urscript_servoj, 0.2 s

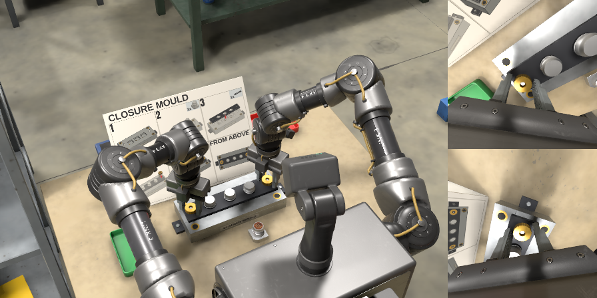R joints 114 18 -127 101 -58 17 -129, 533 -174 930, 0 0 -100, -86 -50 0, 41. L joints 106 6 -113 88 -70 16 123, 543 66 930, 0 0 -100, -75 -66 0, 41. Torso joints 703. Base. Camera -491 430 2299, 63 -29 -72, -44 -90 -3
servoj([1.9921, 0.3120, -2.2094, 1.7657, -1.0079, 0.3002, -2.2595]) # right
rq_move(159) # right
servoj([1.8520, 0.1043, -1.9666, 1.5430, -1.2148, 0.2856, 2.1553]) # left
rq_move(160) # left
set_torso([0.703])
set_base([0.000, 0.000, 0.0000])

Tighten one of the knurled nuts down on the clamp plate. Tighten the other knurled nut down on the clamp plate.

servoj([2.0298, 0.2907, -2.2693, 1.7732, -0.9457, 0.3249, -2.7279]) # right
rq_move(252) # right
servoj([1.8430, 0.1111, -1.9339, 1.5387, -1.2508, 0.2786, 2.6321]) # left
rq_move(253) # left
set_torso([0.700])
set_base([0.000, 0.000, 0.0003])
